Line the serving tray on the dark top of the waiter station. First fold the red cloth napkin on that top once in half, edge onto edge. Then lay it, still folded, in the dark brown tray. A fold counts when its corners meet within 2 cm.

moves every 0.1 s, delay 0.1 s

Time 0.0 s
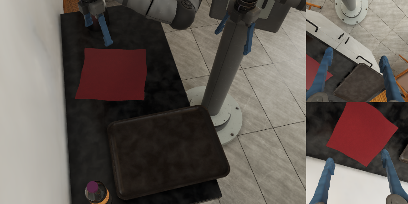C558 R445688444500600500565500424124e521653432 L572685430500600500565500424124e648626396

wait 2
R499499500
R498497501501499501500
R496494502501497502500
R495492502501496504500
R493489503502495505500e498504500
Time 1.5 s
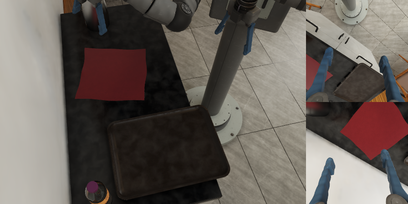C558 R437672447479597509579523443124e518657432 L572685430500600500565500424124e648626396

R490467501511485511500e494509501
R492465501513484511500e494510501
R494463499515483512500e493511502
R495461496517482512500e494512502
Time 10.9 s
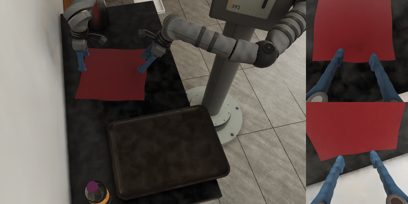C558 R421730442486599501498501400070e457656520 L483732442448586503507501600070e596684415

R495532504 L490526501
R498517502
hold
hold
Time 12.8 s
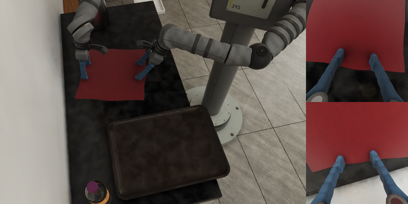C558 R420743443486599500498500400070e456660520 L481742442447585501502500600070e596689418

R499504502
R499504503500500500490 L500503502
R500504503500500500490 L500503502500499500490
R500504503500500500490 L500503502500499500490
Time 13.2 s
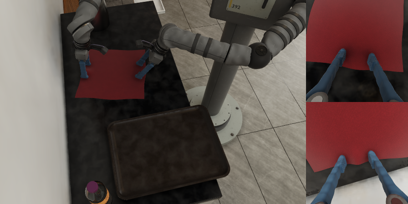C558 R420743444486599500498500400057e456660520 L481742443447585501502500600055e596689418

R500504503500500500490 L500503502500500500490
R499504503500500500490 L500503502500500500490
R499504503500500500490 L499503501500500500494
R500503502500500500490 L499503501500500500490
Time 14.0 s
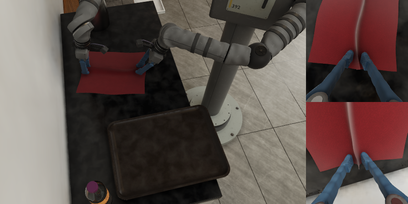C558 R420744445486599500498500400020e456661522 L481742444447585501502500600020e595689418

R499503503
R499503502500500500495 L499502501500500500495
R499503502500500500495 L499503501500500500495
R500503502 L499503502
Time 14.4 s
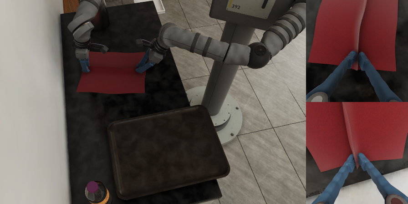C558 R420744446486599500497500400002e456661522 L481743444447585501502500600002e595690419

hold
hold
hold
hold
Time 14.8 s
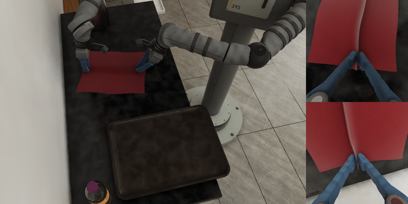C558 R420744446486599500498499400002e456661522 L481743445447585501502500600002e595689419

hold
R505485505504500500500 L505486504504500500500
R510467510509500500500 L510469509509499500500
R516452514512499500500 L516454513512499500500
R520449518513499500500 L520452518513500500500
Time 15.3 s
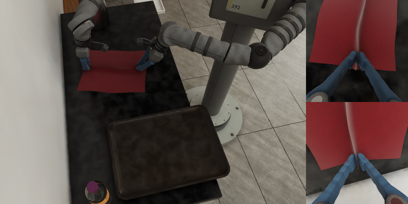C558 R422738448486599505498505400002e456658523 L483737446447585506501494600002e597687416

R523452523514500500500 L523454523513500499500
R526455527514500500500 L525457528513500499500
R528459530514500500500 L527460531513500499500
R529463533513500499500 L528465533512500500500e510502491
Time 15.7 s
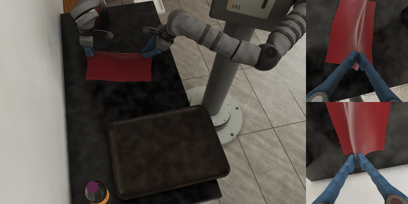C558 R429722456486597520499520402002e457654525 L491721454447583518501479598002e601684411

R528468533512500499500 L528470533511500500500e509504493
R526473531511500499500 L525475531509500500500e507505496
R518483522 L517484521507501499500
L509492511
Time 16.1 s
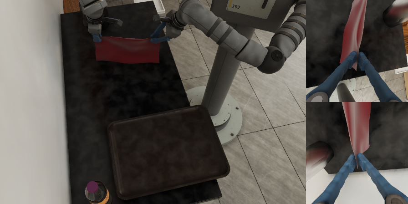C558 R438711466486594531499531405002e458652529 L500711465447580527501468595002e604685409

hold
R501500501502501500500
L500500500500500500500
hold
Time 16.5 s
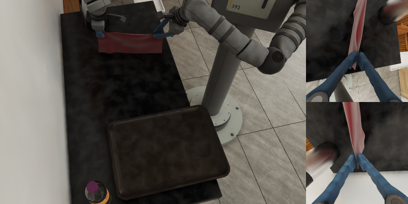C558 R440710468486593534499534406002e458651529 L501710467448580530501466594002e604685408

hold
hold
hold
hold
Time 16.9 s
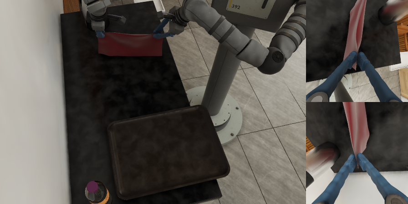C558 R440710468486593534498535406002e458651529 L501710467447580530501466594002e604685408

hold
hold
hold
hold
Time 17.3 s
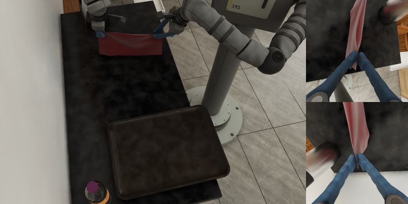C558 R440710468486593534498535406002e458651529 L501710467447580530501466594002e604685408

hold
hold
hold
hold
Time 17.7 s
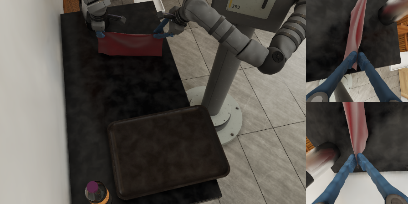C558 R440710468486593534498535406002e458651529 L501710467447580530501466594002e604685408

hold
hold
hold
R499503487503500499500 L500505487503500500500
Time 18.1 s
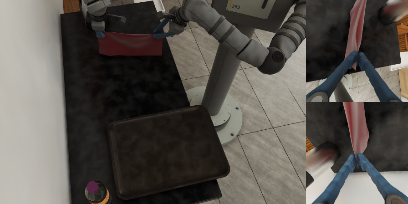C558 R440710468486593534498534406002e458651529 L501710467447580530501466594002e604685408

R499508474507500499500 L499511475506500500500
R499516464509500499500 L499518464509500500500
R500522463510500500500 L500522463510500500500
R500526465509500500500 L500525466509500500500
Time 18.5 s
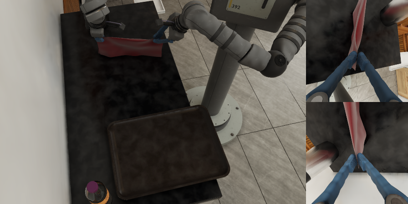C558 R440713460487590542499542409002e458646512 L501714459448578535501459591002e609691406

R500528466508499500500 L500527467509500500500
R500529467507499500500 L499528467508500500500
R500530469507500500500 L499528468508500500500
R500530469506500500500 L500529469507500500500
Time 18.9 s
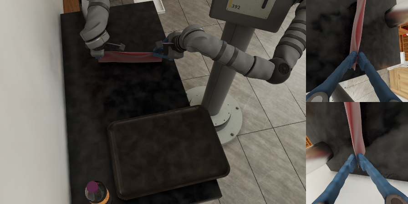C558 R440723448487585551499551414002e462648493 L501723447448574543501450586002e614698406

R500529469506500500500 L500528469507499500500
R499528471505499501500 L500527471506500500500
R500526472505499500500 L499526472506500500500
R499525474505499500500 L500525474505500500500
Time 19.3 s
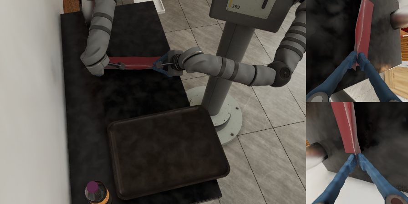C558 R439733438487581558499558419002e468655475 L501733437448570549501443582002e617703406

R500522476504500500516 L500521476505499500516
R500515483 L500514483
R500508491
hold
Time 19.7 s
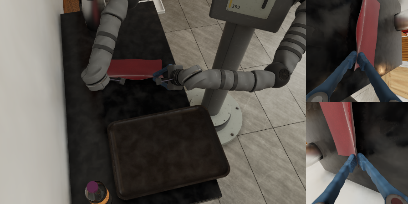C558 R440740430488578561499562421002e474661465 L501739429448567553501438579008e617704407

hold
L500500500
hold
hold
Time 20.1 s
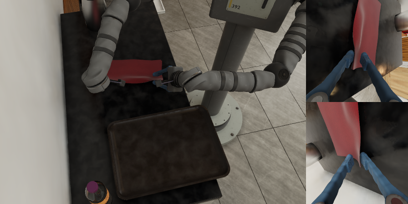C558 R439740430487578561499561421018e474661465 L501739429448567553501439579018e617705407

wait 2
R500497494500499501504 L500498494500501501504
R500494488 L500495488
R500491482 L500491482
R501489480500502500500 L501487480499501499500
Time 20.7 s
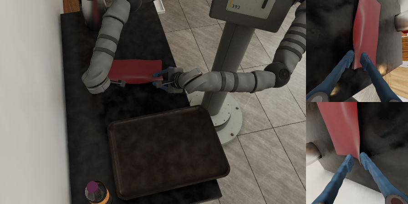C558 R439738427486578561499561421022e476661462 L501738426448567553502439579022e617703406

R503483484496510502500 L508476482495504497500e497476491
R507478490490520504505 L518463485489509495503e499463485
R513477497485529505500 L528456488486512494500
R520480503483534506514 L535456488484513493511
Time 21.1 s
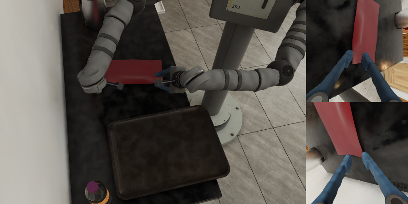C558 R442731423497585553477551417032e476659462 L507726420456575549507448585031e616692402

R528484507482537506500 L541459487485513493500
R533487511482538506515 L547461488485513493511
R538490514481538505500 L553464487485514493500
R542493515481538505514 L559468486485514492511
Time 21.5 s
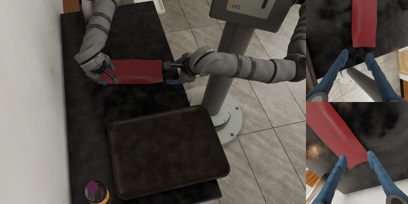C558 R452727426508593536443533425056e464655484 L521714416467585541516462591048e623677395

R545497517481538505500 L565471485486514492500
R546500518481538505513 L570474484486513492510e542461484
R546503518482536505500 L574477483486513492500e548464486
R545506518482535505500 L576480482486512493500
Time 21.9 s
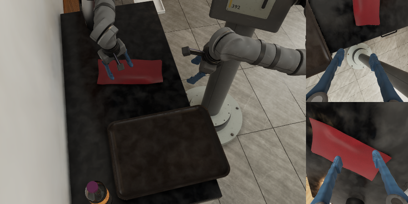C558 R467727432510599509414514452082e457662509 L543704411480593529527477593069e638663389

R543509516483533504500 L578483482487512493500
R540511515484531504500 L578486482488511493500
R536513512486529503500 L579490482489511493500
R533515510487526503503 L579492482490510493503
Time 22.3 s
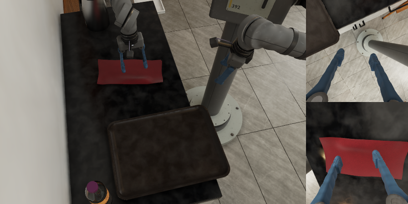C558 R481730437503599488401501486082e456666525 L570699405489598516538489592069e658653387

R530515508491518501500 L579494482490509494503
R527515507 L579495481490509494503e565484510
R523516505 L579497481490509494503
R519516503 L575499482491508494503
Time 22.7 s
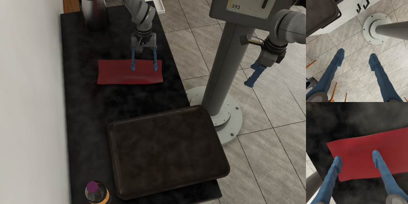C558 R490735439499598479400499501085e457668529 L596697398496600505547498588072e681647390

R513512501 L553500488
hold
L509501498
L502500499500501499500
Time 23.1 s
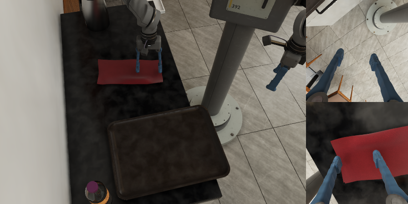C558 R493739440499598479400500501085e457668528 L609697395499600500551500586072e693645394

hold
hold
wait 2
R501502499
R503507498
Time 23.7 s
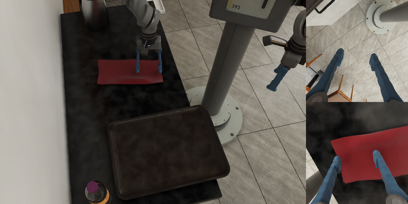C558 R493739440500598480400500501085e457668528 L610697395499600500552500586072e693645394

R504510497500499500500
R503510498
R502505500
R501500501
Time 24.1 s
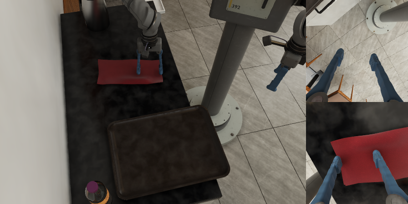C558 R494741439500598480400500500085e456669526 L610697395499600500552500586072e693645394

R500499500
R500500500
R500502500
hold
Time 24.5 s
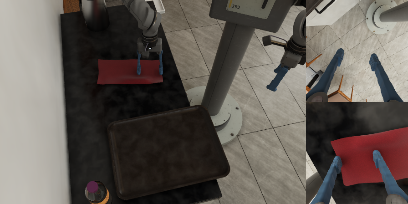C558 R494741439500598479400500500085e456669526 L610697395499600500552500586072e693645394

hold
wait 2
R500501499
hold
hold
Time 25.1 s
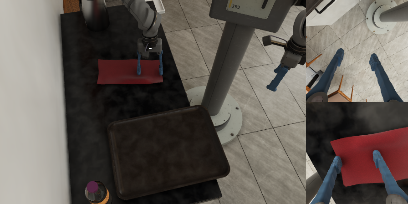C558 R494742439500598480400500500085e456669526 L610697395499600500552500586072e693645394

R500501500
R500501500
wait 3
R500501500
hold
R500502500
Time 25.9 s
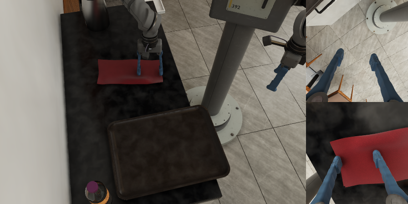C558 R494742439500598480400500500085e456670526 L610697395499600500552500586072e693645394

hold
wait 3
R500501499
hold
R500502499
